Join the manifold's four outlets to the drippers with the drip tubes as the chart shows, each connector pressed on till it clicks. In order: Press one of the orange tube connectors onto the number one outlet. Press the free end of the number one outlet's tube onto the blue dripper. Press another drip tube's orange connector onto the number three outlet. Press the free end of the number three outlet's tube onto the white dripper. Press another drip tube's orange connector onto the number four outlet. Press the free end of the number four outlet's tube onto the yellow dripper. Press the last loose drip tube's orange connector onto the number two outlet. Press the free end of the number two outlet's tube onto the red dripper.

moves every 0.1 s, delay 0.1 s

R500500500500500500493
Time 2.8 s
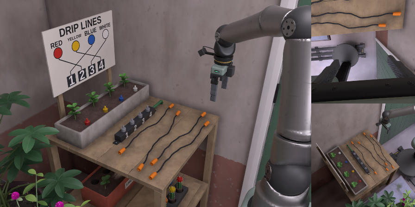C530 R563641508500600500551500586110e589551428

R493503496
R483506489499502499484
R471511480498507497500
R461516473496513494487
R457519469493519492500
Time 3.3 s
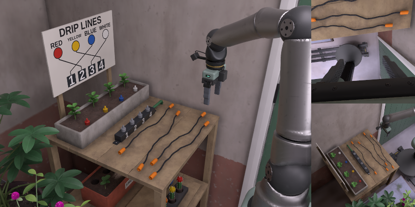C530 R553644502503600498558500582076e587551428

R458518470491523491487
R459517471490525491500
R459516470489526492486
R457516469488526493500
R456516470487526494488
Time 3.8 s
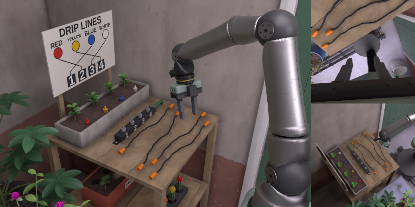C530 R530654485514596476588500548048e577556439

R455516471486526496500
R455516470486526497500e483517523
R456516470486526498500
R456517471486526500500
R455518471486526502500
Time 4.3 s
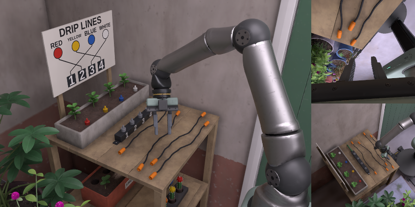C530 R505663469502585447600499501036e566565451

R455519470486526503500
R455521470488523504500
R456524470491518504500
R465524475495511503500
R478520482
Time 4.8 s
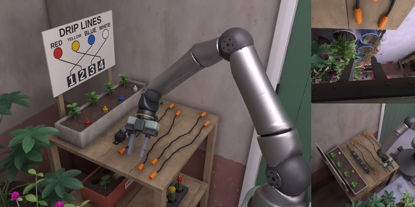C530 R481674453475571435593499462036e558573458

R490513490
R497505497
hold
hold
hold
B500495500
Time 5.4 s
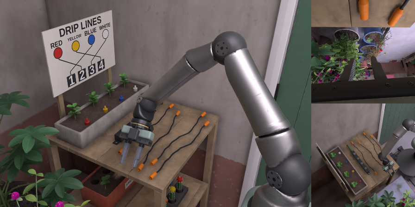C530 R477679449473571435592500461036e554576460

B500482500
B500466500
B500454500
B500451501
B500456501
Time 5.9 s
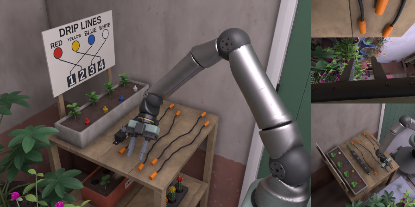C530 R483679460473571435592500461036e561576471

B500468500
B500485500
hold
hold
hold
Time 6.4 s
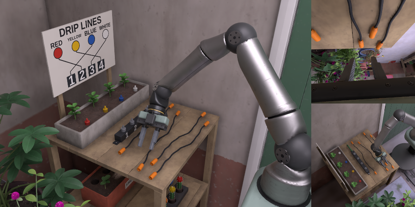C530 R490679472473571435592500461036e568576483

hold
hold
R498508496
R495516493
R493523491
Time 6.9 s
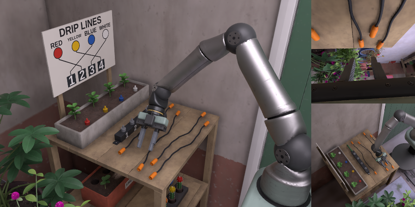C530 R490680471473571435592500461036e567576483

R493525490
R494523490
R496518492
R498513495
R499509497
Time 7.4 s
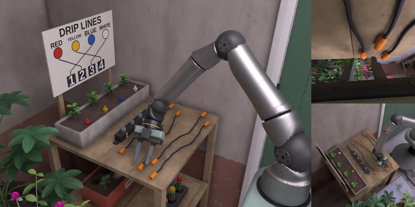C530 R487692466473571435592500461036e561583487

R499506498
R500504498
R500503498
R500501499
hold
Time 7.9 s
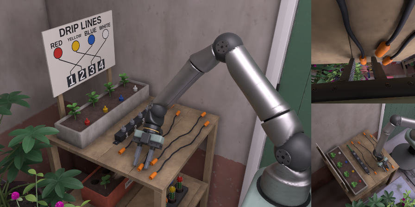C530 R486696465473571435592500461036e560585488

R500500500500500500464
hold
hold
hold
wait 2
R499487504
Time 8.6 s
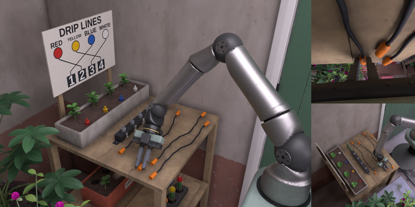C530 R486696465473571435592500461015e560585488

R497474508503499499500
R494471516512496496500
R490474523520492492500
R488478527526490491500
R488482527528490492500
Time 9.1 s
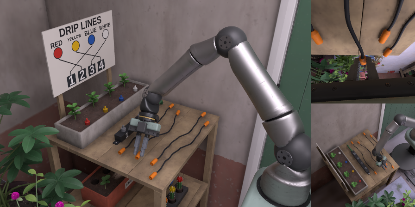C530 R484684472481582446594500467015e559577477

R489486527529490492500
R488488529530489493500
R487489529530489495500
R488490529530490496500
R487491530531490498500
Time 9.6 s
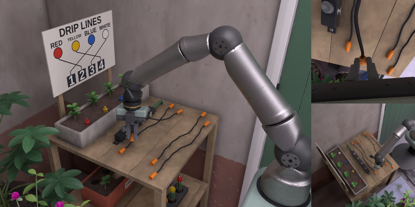C530 R478677487499600494599500486015e550572459

R487492530531489499500
R487493530531489499500
R487495530530489501500e486504472
R487499533529490502500e483509474
R488503536526491503500
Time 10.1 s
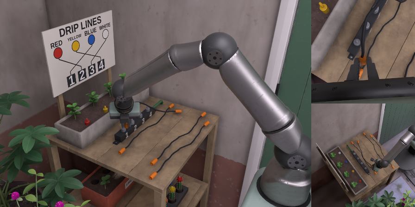C530 R471673504497588548600500506015e542572443

R489508530517493502500
R493511521508497501500
R497509512503499500500
hold
R500500500
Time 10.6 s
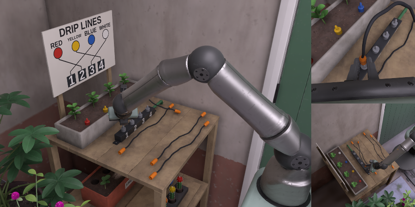C530 R466676517490572569599500515015e534579437

hold
hold
hold
hold
hold
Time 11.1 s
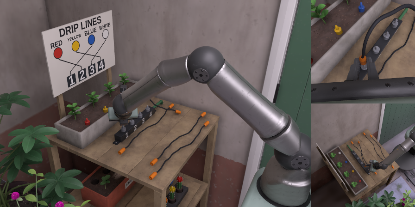C530 R466676517490572569599500515015e534579437

hold
hold
hold
R500501500
R501502499501500500500
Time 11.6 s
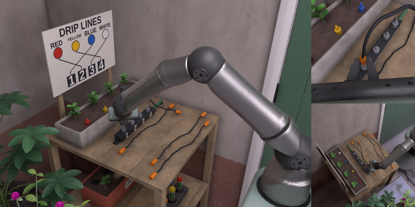C530 R466676517490572569599500515015e534579437

R501503499
R500504499501500500500
R500505499
R501504499501500500500
R501504500
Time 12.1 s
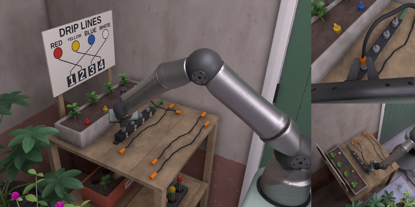C530 R466678517490571570599500515015e533580436

R500505500
R500506500
R500505500
R500505500
R500505500
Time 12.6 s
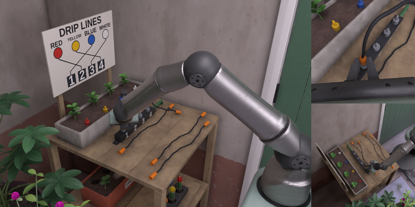C530 R467681517489570570599500515015e531582435

R500505500
R500506500
R500507500500500500500
R500508500
R500509500
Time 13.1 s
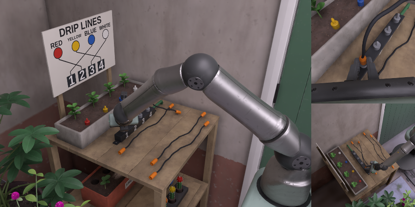C530 R466682517489570571599500515015e530583434

R500511500
R500510500
R500508500
R500506500
R500504501
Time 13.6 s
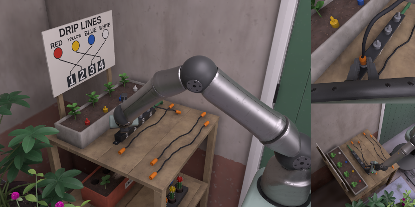C530 R466684517489569571599500515015e529585434

R500502501
R500500501499500500500
R501498501
R501497500
hold
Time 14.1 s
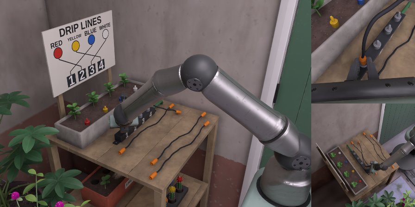C530 R466684517489570570599500515015e530584434

hold
R500500500500500500500
hold
hold
hold
R500500500500500500519
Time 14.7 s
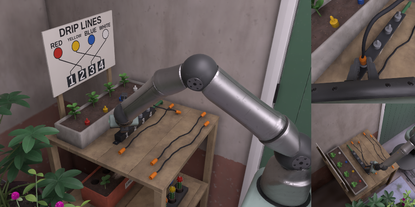C530 R466684517489570570599500516015e530584435

hold
hold
hold
R501498499
R502487495
R503474491500499500500
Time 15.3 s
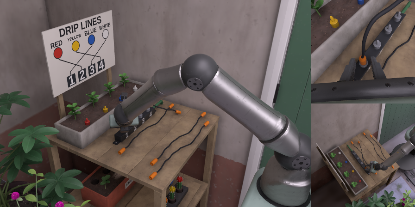C530 R467683517489570570599500515034e530583434

R508463488498494499500
R515458488494488498500
R521462496491482497500
R524471504489477496500
R525483511489476495500
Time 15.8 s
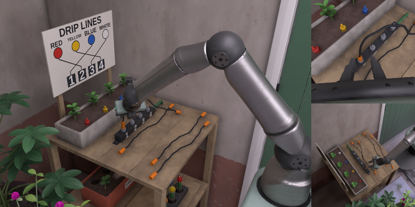C530 R473665512479576562595499532034e548567437

R524490514490477495500e540487535
R522496517490478494500e531494533
R522500519491478492500e525500534
R523503521491477492504e523504537
R523506522491475491500e521509541
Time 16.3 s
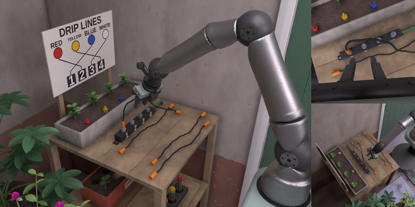C530 R486659519468588535572499569034e569560456

R523508524493473490500
R524510525494473489500
R524511525495474488500
R522511525496474487500
R522512524497474487500
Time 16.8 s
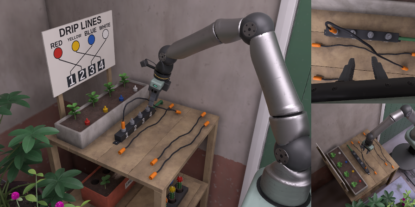C530 R499664532476597509531499595038e577567476

R522512524499474487503
R522512524500474487500
R522513524502474487495
R522514525503474487500
R523514525504474488500
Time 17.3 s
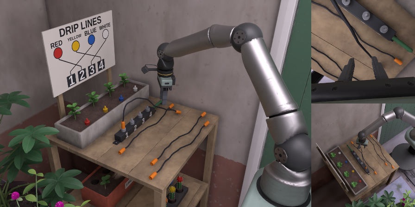C530 R512670545499600500481500598036e574578489

R524516527505476489500
R528521531506479490500
R526524529505484493500
R519522520502492497500
R510516510
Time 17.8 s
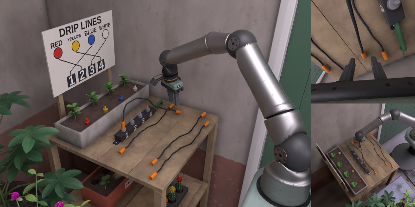C530 R526681561516598512443500582036e573585495

R503508504
R501502501
hold
hold
R501507499500498500500
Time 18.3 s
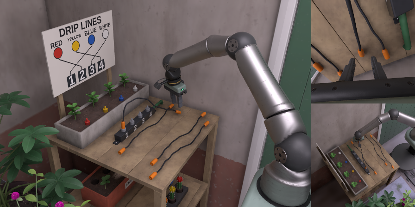C530 R529685563516598512441500581036e574587497

R503514498501495499500
R504517499501495499500
R503516500500496500500
R502514501
R501510500
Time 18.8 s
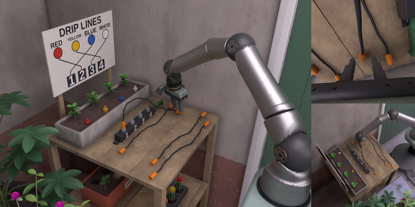C530 R530692563516598514436500577036e574589498

R500507500
R500505500
hold
hold
R500500500500500500464
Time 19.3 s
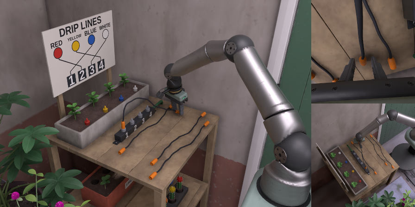C530 R530695563516598514436500577036e573590499

hold
hold
hold
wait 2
R496488500
R489475500499501501500
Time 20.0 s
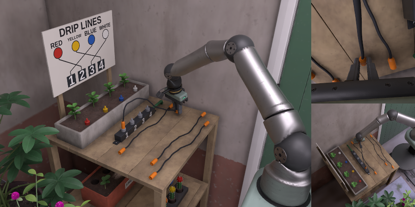C530 R530695563516598514436500577014e573590499

R475466500496505506500
R462465501491510511500
R456469502488513516500
R454475501488516520500
R454479502489517522500
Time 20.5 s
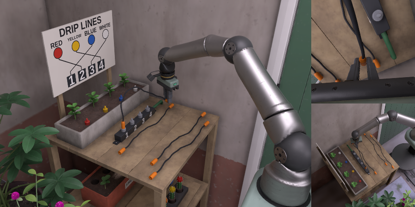C530 R515679563502600502446500584014e572593500

R454481503490517523500e506518513
R453484503491517524500e508515512
R453486503492518525500
R451489503494517525500
R451491504496517525500
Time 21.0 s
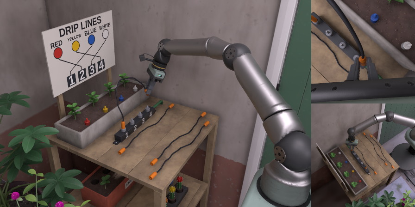C530 R489669564458590490477500597014e574601506

R448494503498516523500
R448498502499513519500
R458505502500508512500
R473510501
R488507501
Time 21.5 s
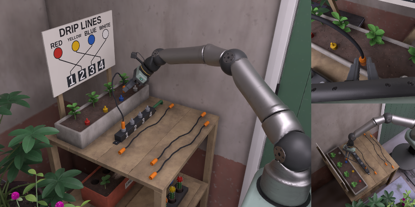C530 R463667566428569501501500600014e572607508

R496503500
hold
hold
hold
hold
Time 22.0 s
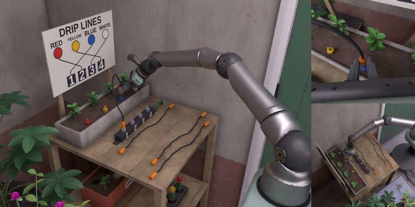C530 R459668566427569502502500600014e569610508

R501502500
R502503500
R502504500
R502504500
R501505500
R501505500
